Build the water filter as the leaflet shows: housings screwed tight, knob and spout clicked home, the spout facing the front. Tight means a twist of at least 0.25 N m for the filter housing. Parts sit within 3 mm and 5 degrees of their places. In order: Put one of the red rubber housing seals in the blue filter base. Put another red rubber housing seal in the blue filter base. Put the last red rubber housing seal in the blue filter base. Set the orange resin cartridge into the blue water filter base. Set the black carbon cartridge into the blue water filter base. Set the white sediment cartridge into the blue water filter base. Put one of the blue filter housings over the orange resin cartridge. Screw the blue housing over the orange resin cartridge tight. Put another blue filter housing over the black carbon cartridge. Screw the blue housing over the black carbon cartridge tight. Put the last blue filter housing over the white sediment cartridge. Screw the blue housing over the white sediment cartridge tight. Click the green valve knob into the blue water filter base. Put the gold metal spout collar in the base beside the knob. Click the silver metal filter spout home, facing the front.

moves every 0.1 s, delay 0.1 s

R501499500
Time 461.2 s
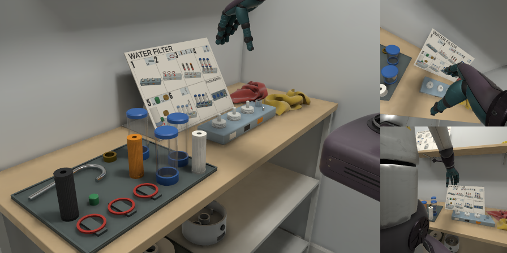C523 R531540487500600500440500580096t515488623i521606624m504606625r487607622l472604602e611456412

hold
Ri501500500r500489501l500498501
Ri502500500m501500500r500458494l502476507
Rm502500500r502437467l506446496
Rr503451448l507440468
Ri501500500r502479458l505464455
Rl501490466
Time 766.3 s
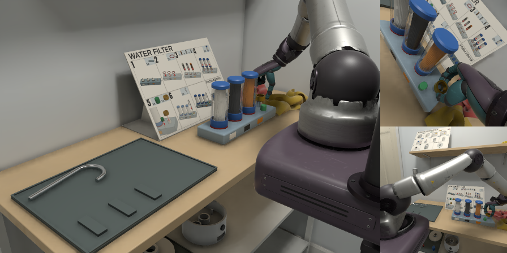C523 R566600560499600500402499521030t515522624i524568626m506566625r490543556l478541551e583506482

R500499498
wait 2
R498501499
R497504500500500499500
R497508500
R498510499i499487496
R499511499
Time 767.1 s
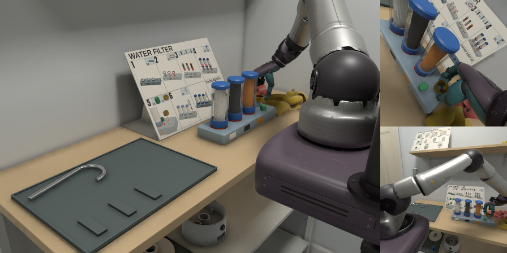C523 R565601560500600500402500521030t515522624i524568626m506566625r490543556l478541551e582506482

R500512498
R500511498
R500510498
R500507498
hold
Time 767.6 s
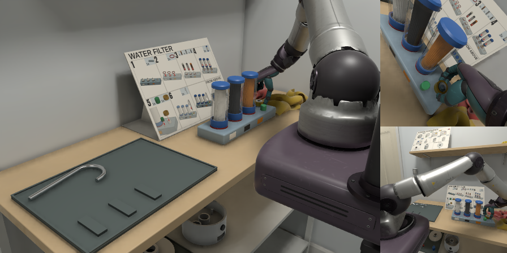C523 R565606560500600499402500521030t514522624i525567626m506566625r490543556l478541551e583509484

hold
hold
Rt503514497i498491498m500496499
R500499498501501500500t501505499i499497499m500499499
R500498498t500499500i500501500m500501500
R500495499t500497500i500503500m500503500
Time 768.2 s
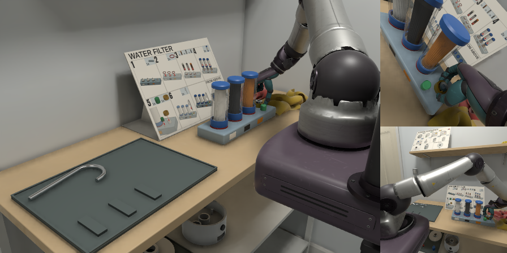C523 R565607560500600500402500521031t513521624i525567626m506567625r490543556l478541551e583509484

R499482499t500495500i500505500m500505500
R497466500500500500500t501492500i500511500m500511500r500500503l500500503
R494448499t501496500i499508500m500508500r500499504l500499503
R491436498t501499500i499504500r500498507l501498506
R486430495500498500500t501502500r500499504l500499503e487467482
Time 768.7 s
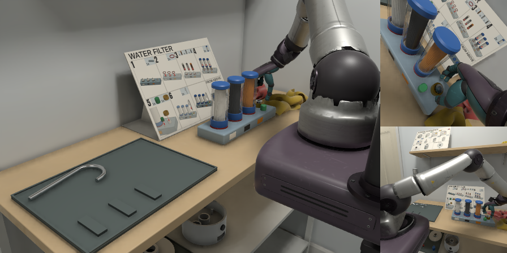C523 R565599560500600500402500522049t514514624i524578626m506577625r490542559l478541553e582505482

R481428492500496500500r500501503l500500503e484467481
R472433485500493500500r500500502l500500502
R463439478500490500500
R454453470499487500500
R446466464499484500500r500499501l500500501
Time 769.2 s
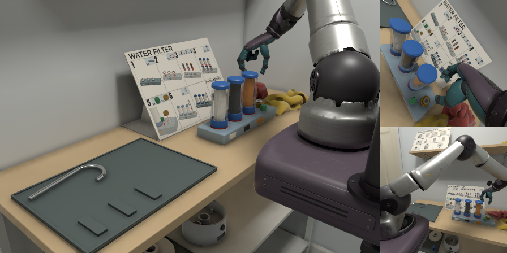C523 R557574557500600501401500516047t515516624i524578626m506578625r490541564l478540558e577491474

R442482459499482500500
R440494457500480500500r500499501
R439504455500480500500r500500501l501499501
R440511455500480500500
R440515454500480500500
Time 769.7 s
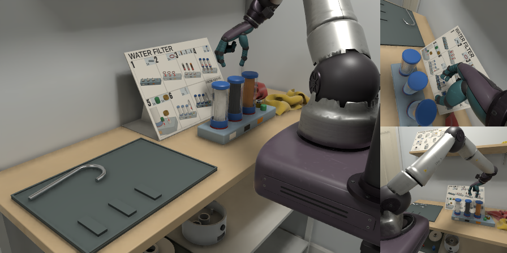C523 R535566542500600500400500493047t515516624i524578626m506578625r490540566l478539559e569482466

R441517454500479500500
R441517453500479500500e475498494
R442517453500479500500e474500495
R442517452500478501500e473501496
R443517452500478501500
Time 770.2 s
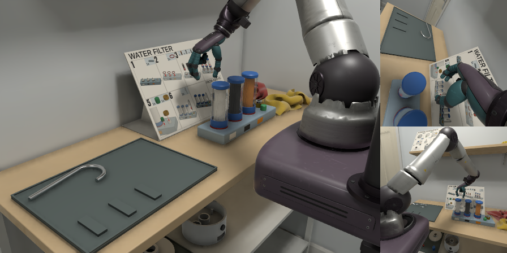C523 R512572525501600500406501466047t515516624i524578626m506578625r490540566l479539560e560480463

R444517451500478500500
R445517450500477500500
R446517449500477500500
R446516448500476500500
R447517448500477500500
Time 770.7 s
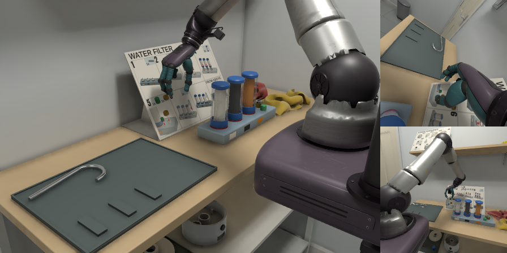C523 R490579506500600500420501439047t515516624i524578626m506578625r490540566l479539560e550482462

R448518447500478500500
R449521448500481501500
R449523448500483501500e464517495
R450526449500486501500e462519494
R451528449500488500500
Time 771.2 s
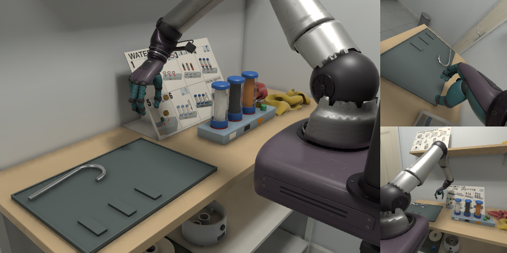C523 R470587486500600500441500420047t515516624i524578626m506578625r490540566l479539560e538487461

R452531450500492500500
R453533451500494500500
R454535452
R456535454500498501500
R463534460
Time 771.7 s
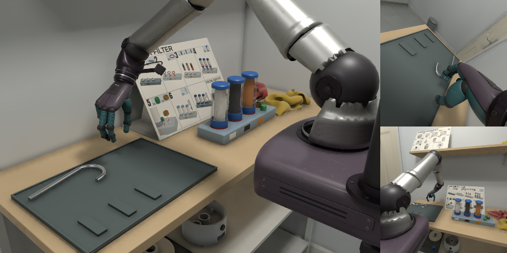C523 R451599467501600500451501413047t515516624i524578626m506578625r490540566l479539560e523495458

R471532469500499501500
R483523481
hold
hold
R500500499
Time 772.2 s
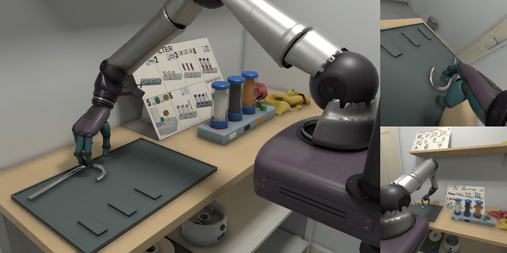C523 R440611455500600500452500412047t515516624i524578626m506578625r490540566l479539560e514504456

hold
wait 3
R502499501
R503499501
hold
hold
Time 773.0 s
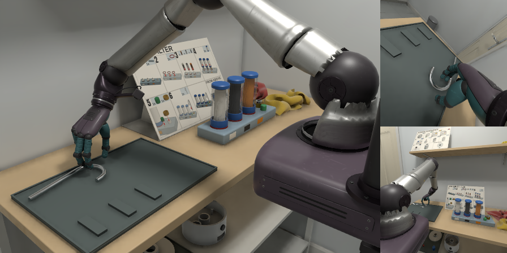C523 R440611455500600500452500412047t515516624i524578626m506578625r490540566l479539560e514504456

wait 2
Rt501499500i500501500m500499500
Rt500493501i498508501m500489495
Rt500483501i495518501m499474480
Rt500477499i494522499m500469461
Rt500480498i494517497m500481462
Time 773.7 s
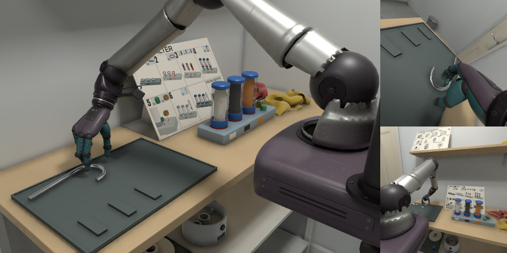C523 R440611455500600500452500412056t515503626i520593627m505557611r490540566l479539560e514504456

Ri496509497m501492475
Rm501499489
Rm501499494
hold
Rm500500498
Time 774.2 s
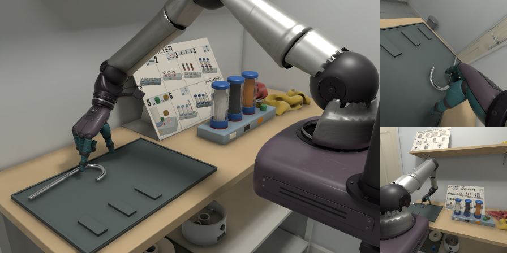C523 R440611455500600500452500412070t515488623i515604624m506543576r490540566l479539560e514504456

R501501500t500515501i499488501
R501503500t500517499
R501505500t500515496i500488498
R501506501t500511490i500490489
R502507501t501511485i501488483
R502507501t501510488i501490486
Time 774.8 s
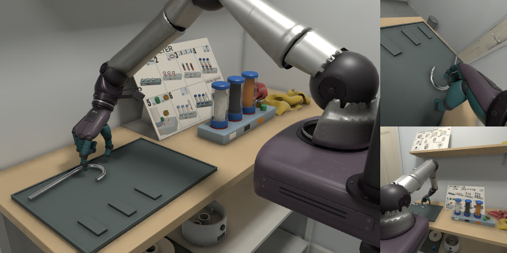C523 R440612455500600500452500412041t515508619i515586622m506544574r490540566l479539560e514505456

R502508500t502512493i502490493
R501507500t501509497i501490498
R501507500500501500500t501505499i501495500
R501507500t500500499i501495500
R501507500t500499500
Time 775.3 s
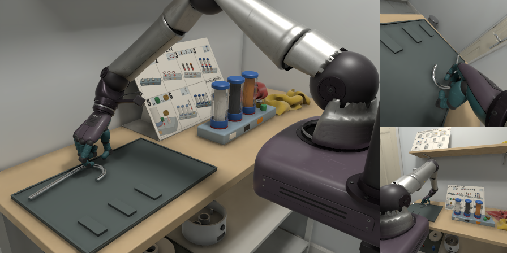C523 R440615455500600500452500412018t517524607i517569608m506544574r490540566l479539560e513507457

R501507500t500501500
R501507500t500504500
R501507500t500501499i500498499
R502507500t500503499i500495498m500500498r500500498l500501498
R502506500t500501500i500499500m499500500r499500500l500500499
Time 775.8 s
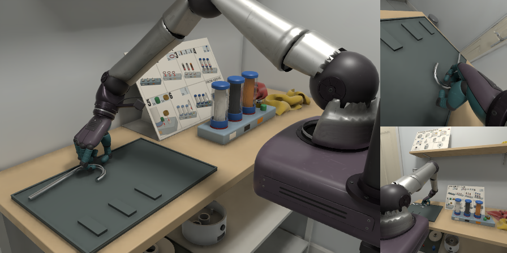C523 R440618455500600500451500413014t517526606i518566608m506544574r490540566l479539560e513509458

R502506500t500504499i500498499m500500499r500500499l500500499
R501505500t500500501i499503501m500500501r500500501l500500501
R501504500
R501499500
Ri499504502
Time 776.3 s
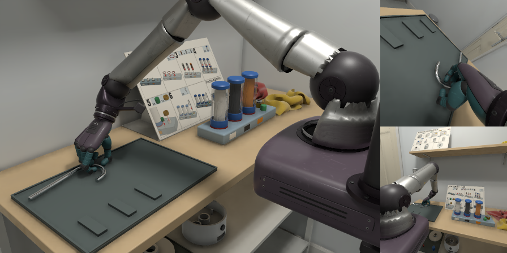C523 R440620455500600500451500413010t517529606i518564606m506543574r490540566l479539559e512510458

Rt500498501
Rt500498501
Ri499503502
hold
Rt500503500i500499501
Rt500505500i500496501
Ri500495500
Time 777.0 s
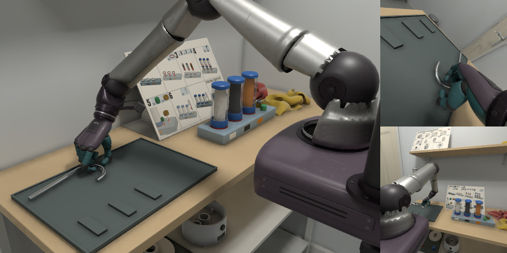C523 R440620455500600500451500413012t517527607i517566608m506543574r490540566l479539560e512510458

Rt500503500i500495500
Ri501495500
Rt500502499i500495500
Rt500497499i500495500
Ri500495500
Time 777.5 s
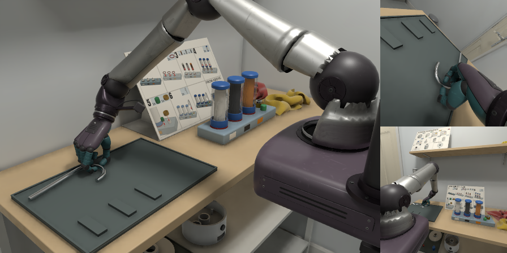C523 R440620455500600500451500413004t517533607i518560608m506543574r490540566l479539560e512510458

Ri501495500
Ri501495500
Ri501495500
R501499500t500502500i500498499
R502495500503500499500t501509497i501492495m500500498r500500498l500500498
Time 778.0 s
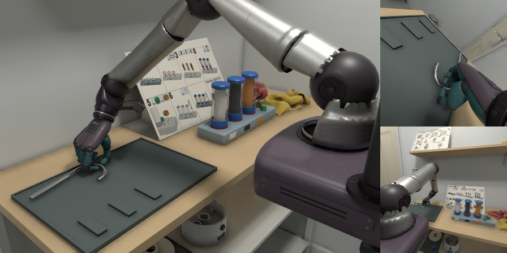C523 R440620455500600500451500413005t517529606i519555608m506543574r490540566l479539560e512510458

R502489500506500497500t502516493i503486490m500500497r500500497
R501479498511500494500t503517491i504484488m500500497r500500497l501500497
R500469497516500491500t502515492m500500497r500500497
R498463494519500489500t501517491i504481487m500500497r500500497l501501498
R496458492522500487500t501516491m500500497r500500497l501501498
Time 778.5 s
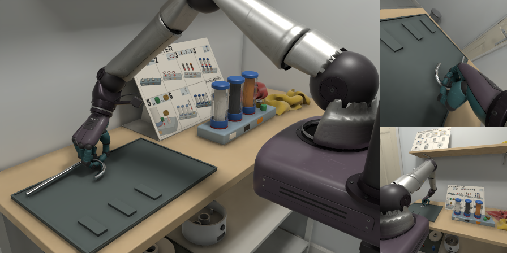C523 R440615455505599509451510413000t518534605i519555608m506544570r490540562l479539556e511504452

R494457489523500487500m500500497r500500497l500500498
R493456486524500486500m500500497l500500498
R498454486524500486500i504481486m500500497r500501497l500500498
R505450488524501486500
R518448493523502487500m500501498l500501498
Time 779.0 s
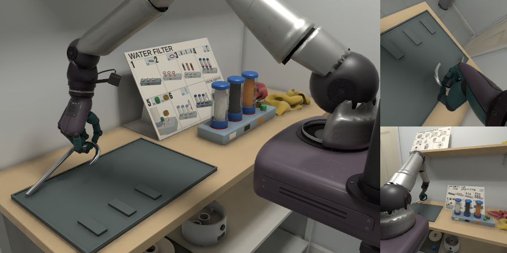C523 R439599452521590538456543421000t518534606i519554609m506544565r490540558l479540553e506493431

R529447499522503487500
R543457509517503490500m500501498r499501499
R555470520511503493500e527470482
R565483529506503496500
R570489534503503498500r500502499l500501500
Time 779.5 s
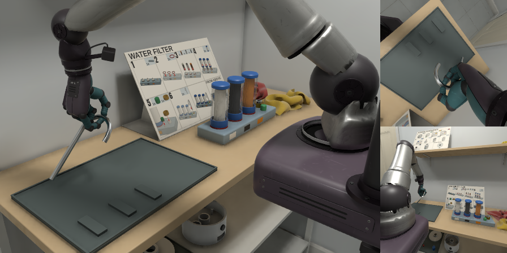C523 R450581453535573559462568438000t518535606i519554609m506545563r490542556l478541551e512481416

R571492535502503498500
R572492535501503499500
R572493534501503499500
R572492534501503499500
R571492534502503498500
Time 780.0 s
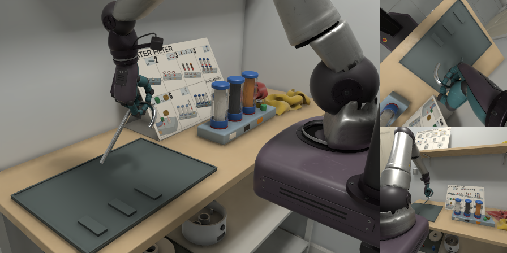C523 R477577467539570560462571441000t518535606i519554609m506545562r490543556l478542551e526471418

R571492535502503498500
R571491534502503498500
R571490534502504498500e527487500
R571489533503504498500
R571488533504504497500
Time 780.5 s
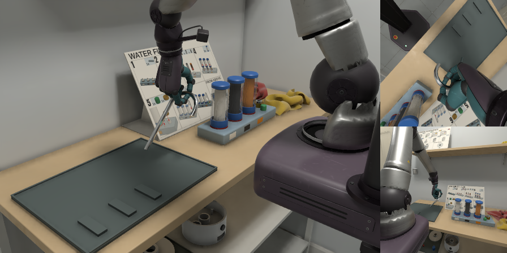C523 R504574481543568560461573445000t518535606i519554609m506545562r490543556l478542551e539464419

R571487531504504496500
R571485531505505495500
R571482529507505494500
R570480528508506493500
R568478528510506492500
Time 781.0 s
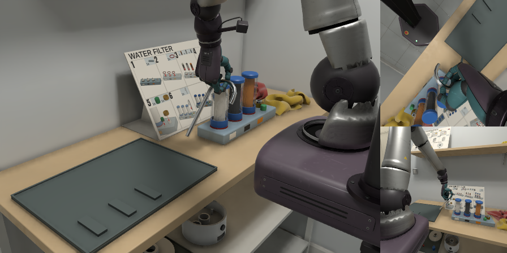C523 R531569494550562561461578451000t518534606i519554609m506545562r490543556l478542551e548461419

R566477531511506490500
R563477536513505488500
R560477541515505486500
R556479548516504484500
R551482553517503483500
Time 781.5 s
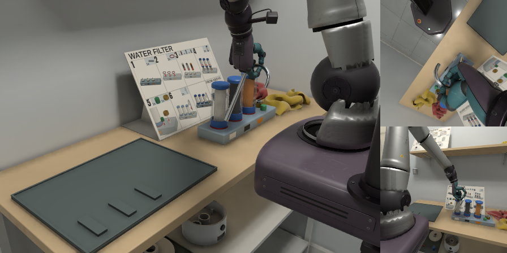C523 R556560507561545565469589467000t518534606i519554609m506545562r490543556l478542551e552460418

R547486558518502482500t500516490i504481485e462519528
R543490562518502482500
R531496564517501483500
R517502566515501485500
R502507559511500489500
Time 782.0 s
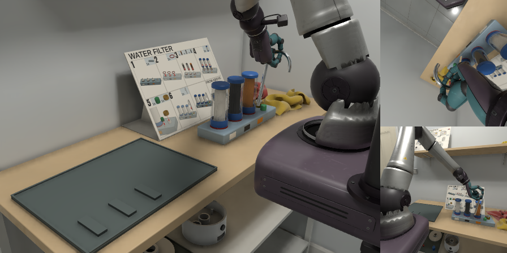C523 R575554530571515569490599489000t518535606i519554609m506545562r490543556l478542551e539466429

R493510548507500493500
R491508531
R494505517
hold
R499500502501499500500
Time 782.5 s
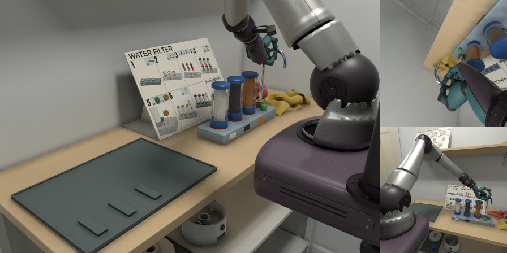C523 R574556547572501569500600499000t518535606i519554609m506545562r490543556l478542551e528478442

hold
hold
R502499505498499500500
R503499512497498501500
R505499520495497501500
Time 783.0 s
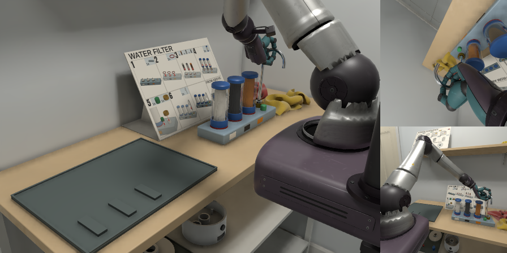C523 R573556548572500570500600500000t518535606i519554609m506545562r490543556l478542551e528479442

R507501523494497502500
R506504520494498501500
R505506515495498501500
R503506508
hold
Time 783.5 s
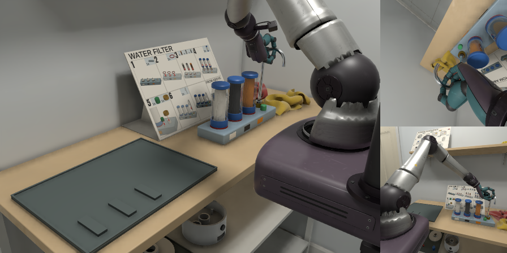C523 R575557556570506572499600492000t518535606i519554609m506545562r490543556l478542551e533479449

hold
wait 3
R500499499
R500499498
hold
hold
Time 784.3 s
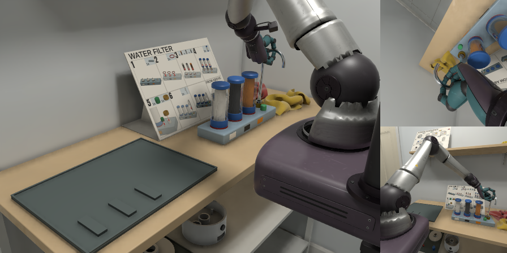C523 R575558557569507572499600491000t518535606i519554609m506545562r490543556l478542551e534480450

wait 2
R500500499
R500501500
R500502500
R501502500
R501502499
R501502499
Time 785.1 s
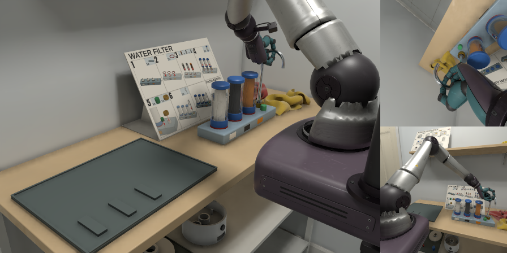C523 R575559557569507572499600491000t518535606i519554609m506545562r490543556l478542551e534480450

R501502499
R500502499t500516491i504480485
R501502499
R501503499
R501504499
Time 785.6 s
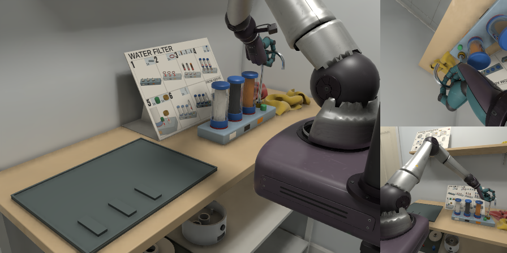C523 R575560557569507572499600491000t517535606i519554609m506545562r490543556l478542551e533481451

R501505499
R500505499
R500505499
R500504499
R501503499
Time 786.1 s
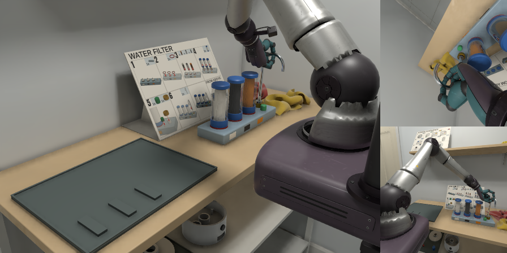C523 R575562557569507572499600491000t517535606i519554609m506545562r490543556l478542551e533482451

R501502499
hold
hold
hold
R500500498500503500500
R499500497500505500500
